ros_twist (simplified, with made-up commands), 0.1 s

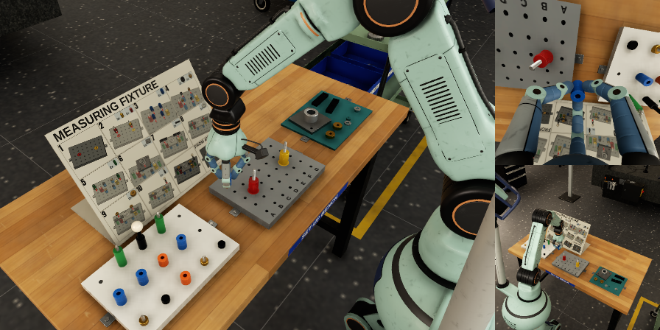R 454 120 955, 0 1 -100, 37 93 1, 17, tips 0 -16 146, 14 8 146, -16 9 146. Base. Camera 4 610 1619, 45 -57 -69, -78 -63 1

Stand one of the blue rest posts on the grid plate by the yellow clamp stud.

twist: {linear: {x: 0.011, y: -0.228, z: 0.007}, angular: {x: -0.03, y: 0.00, z: 0.49}}
gripper: {position: 0.002}
thumb: {thumb_x: 0.000, thumb_y: 0.000, thumb_z: 0.000}
index: {index_x: 0.000, index_y: 0.000, index_z: 0.000}
middle: {middle_x: 0.000, middle_y: 0.000, middle_z: 0.000}
cmd_vel: {linear: {x: 0.000, y: 0.000}, angular: {z: 0.00}}
